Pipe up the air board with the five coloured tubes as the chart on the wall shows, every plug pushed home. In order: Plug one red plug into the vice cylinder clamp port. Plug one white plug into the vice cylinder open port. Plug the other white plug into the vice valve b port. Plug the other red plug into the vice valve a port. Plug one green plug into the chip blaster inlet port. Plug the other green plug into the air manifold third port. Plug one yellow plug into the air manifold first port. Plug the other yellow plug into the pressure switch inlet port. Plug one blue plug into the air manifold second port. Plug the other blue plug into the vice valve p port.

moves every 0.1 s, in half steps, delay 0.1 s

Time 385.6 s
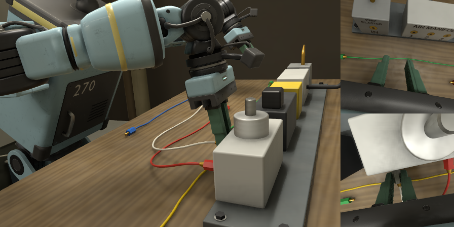C516 R518554381515599492455500411015e434509377 L567539517547582467443500418031e523513607

R509500495
R511502494
R512502492
R511502494
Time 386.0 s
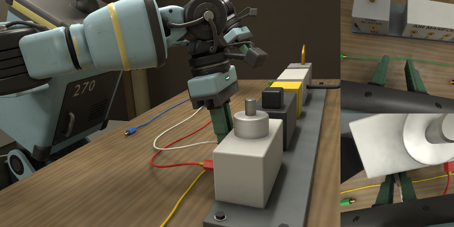C516 R518554381514599492455500411015e435509377 L567539517547582467443500418031e523513607

hold
R503502497
R500502500
hold
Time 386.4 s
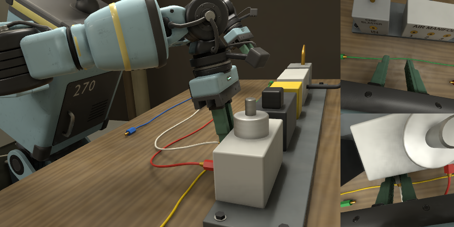C516 R519554380515599492455499411015e434509377 L567539517547582467443500418031e523513607

R497500501
hold
hold
hold
R497500501500500500518
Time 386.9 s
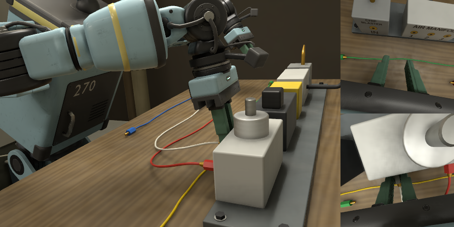C516 R519554380515598492455500411015e434509377 L567539517547582467443500418031e523513607

hold
hold
hold
hold
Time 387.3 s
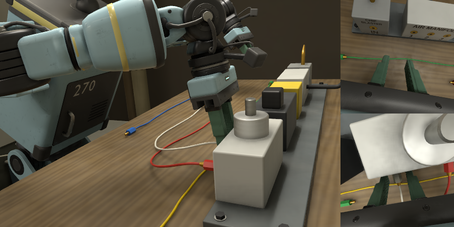C516 R518554381515598492455500411033e434509377 L567539517547582467443500418031e523513607

hold
R499494502
R499488502
R496478505500498500500
R493470508500496500500
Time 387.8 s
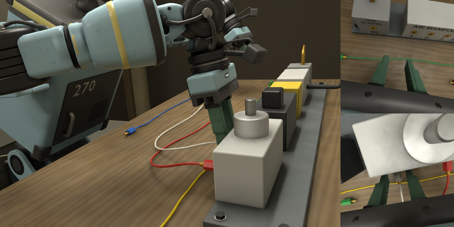C516 R518552381515598492455500411033e434508377 L567539517547582467443500418031e523513607

R486466518500490500500
R482470534500484500500
R484480556500478500500
R490492574502472501500e503490503
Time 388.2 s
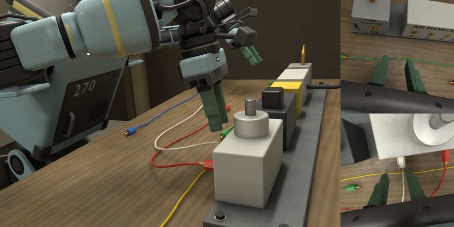C516 R515546386516598493463499407033e432506376 L567539517547582467443500418031e523513607

R497498583501470503500 Le500498500
R500498584500468500500e520494510
R500504586499468502500
R503488588501468498500
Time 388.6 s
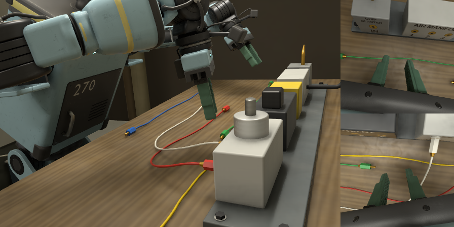C516 R514545404517598497485499401033e434506377 L567539517547582467443500418031e523513608

R501504589502468501500
R502500587500470500500
R502500587500470500500e534494522
R502498585502468501500
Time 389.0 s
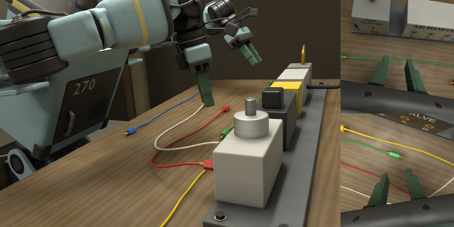C516 R515545425517598501512499401033e442504382 L567539517547582467443500418031e523513608

R504498581502468501500
R505500579500468500500
R505502579500468500500
R505500579500468500500
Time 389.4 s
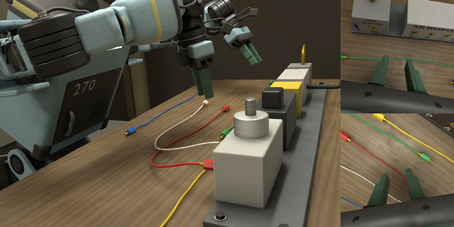C516 R515545443516599506535499406033e450504389 L567539517547582467443500418031e523513608

R503500577500470500500e537494537
R503500577500470500500
R502504574500468500500
R502510574502468501500
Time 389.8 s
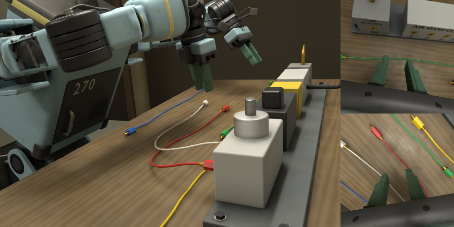C516 R516545460514599509556499417033e459504397 L567539517547582467443500418031e523512608

R503512572502468501500
R505514573500468500500
R503516572501470498500e531502545
R501516572501470498500
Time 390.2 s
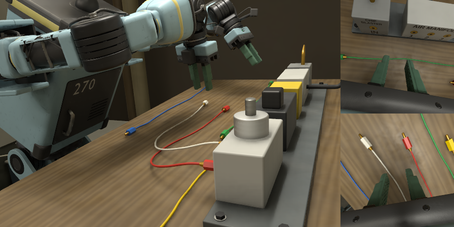C516 R517548476512599512574500433033e466506407 L567539517547582467443500418031e523513608

R503516568500470500500
R504516564500470500500
R504518553500474500500
R504514545500478500500
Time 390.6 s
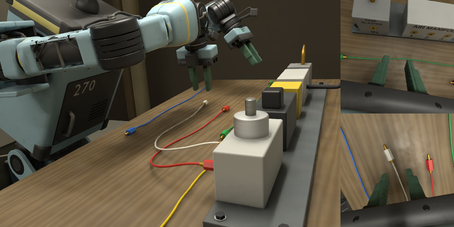C516 R517551488509599514586500449033e470507415 L567539517547582467443500418031e523513607

R503512536500482500500
R501512529501486498500
R501508520501490498500
R502504512500494500500
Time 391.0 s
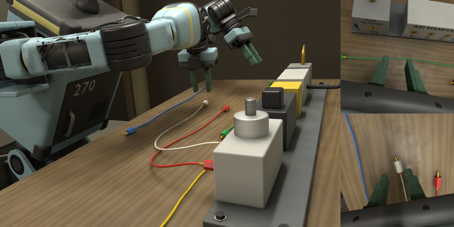C516 R518554495507599515592499460033e473509422 L567539517547582467443500418031e523513607

hold
hold
hold
R501510498500500500496
R503518499
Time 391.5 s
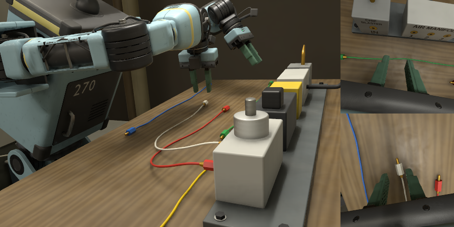C516 R518554496507599515592499462032e474510423 L567539517547582467443500418031e523513607

R503526499500498500500
R504528500
R505530498e499510497
R504528500500498500500
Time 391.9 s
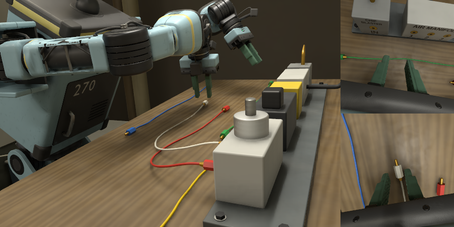C516 R519560496507599515593500462029e474513423 L567539517547582467443500418031e523513608

R503524499
R500520500
R501512498
hold
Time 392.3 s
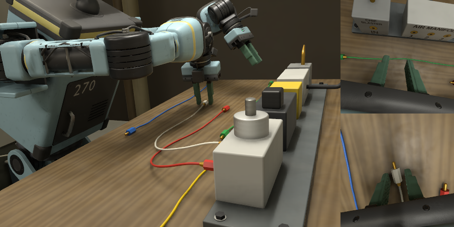C516 R519565496506599516593500463029e474515423 L567539517547582467443500418031e523513608

hold
hold
R500500500500500500472
hold
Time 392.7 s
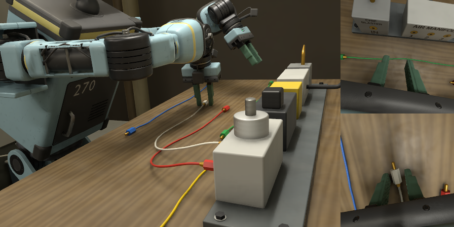C516 R519565496507599515593500463020e474515423 L567539517547582467443500418031e523513608

hold
hold
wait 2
R500496500
R502490501500502500500
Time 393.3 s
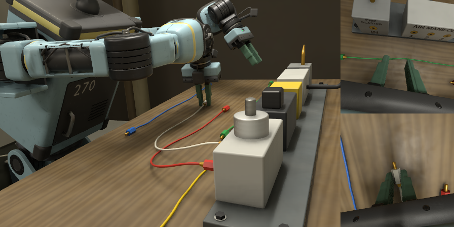C516 R519565496507599515593500463015e474515423 L567539517547582467443500418031e523513608

R503482497500506500500
R505476493500508500500
R510470487500514500500
R513468479500520500500
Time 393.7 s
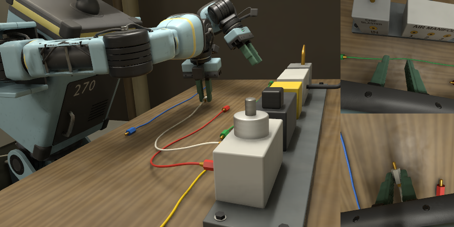C516 R521560494508599515590500457015e474512422 L567539517547582467443500418031e523513608

R518472466500524500500
R524478458500528500500
R527484448500530500500
R529488445500530500500e488486476
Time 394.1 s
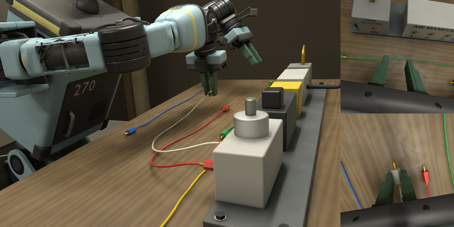C516 R524555487510599514582500442015e473510420 L567539517547582467443500418031e523513608

R528490442500530500500
R525492443500530500500
R521496442500532500500
R517496442500532500500
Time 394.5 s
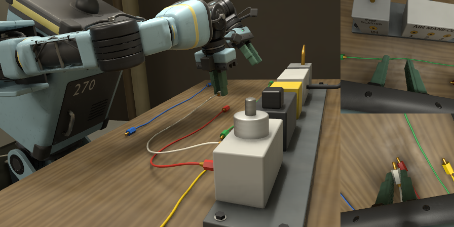C516 R531553473513599511564500423015e469508413 L567539517547582467443500418031e523513608

R511498440500532500500
R507500440500530500500
R503502439500530500500
R500500435498532499500e477494465
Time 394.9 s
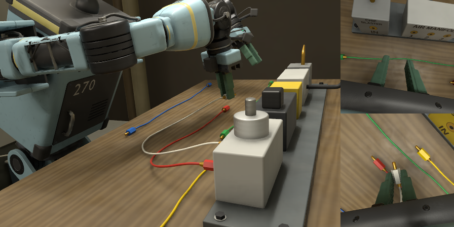C516 R533553460515599508544500410015e466508407 L567539517547582467443500418031e523513608

R498500435498532499500
R496500436500530500500
R494498435500530500500
R492500434500532500500
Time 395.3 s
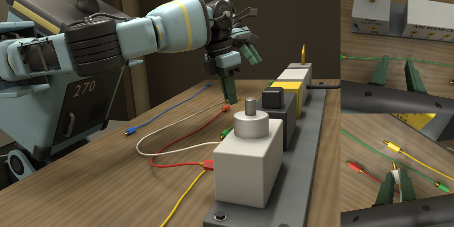C516 R532553446517598503522500402015e460508399 L567539517547582467443500418031e523513607

R489500435500532500500e471494469
R489500437500530500500
R487500436500530500500
R484504438499532502500
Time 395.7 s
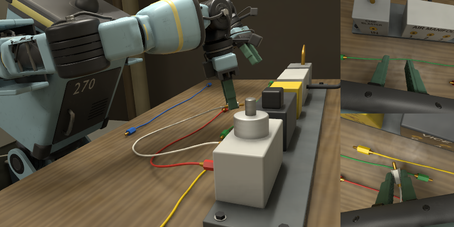C516 R529553432517598499498500400015e454507392 L567539517547582467443500418031e523512608

R485500440500532500500
R486500443500530500500
R484502444500530500500
R485504446500530500500e476494480
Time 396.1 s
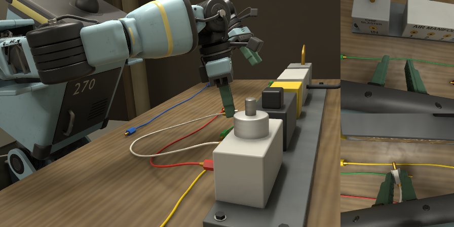C516 R526553419517598495475500403015e449508387 L567539517547582467443500418031e523512608

R487504452500526500500
R492502456500522500500
R498500462500518500500
R501504470499512502500
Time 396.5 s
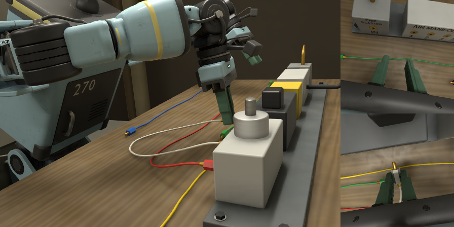C516 R524554410516598493458500409015e445507384 L567539517547582467443500418031e523513608

R502502479499508502500
R503502488
hold
hold
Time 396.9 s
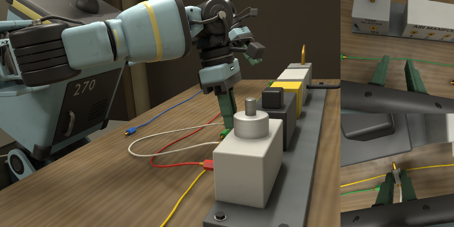C516 R525554407515599492455499411015e445507384 L567539517547582467443500418031e523513608

R500500500
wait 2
R503500497
R506500496
R508498497
R508498497
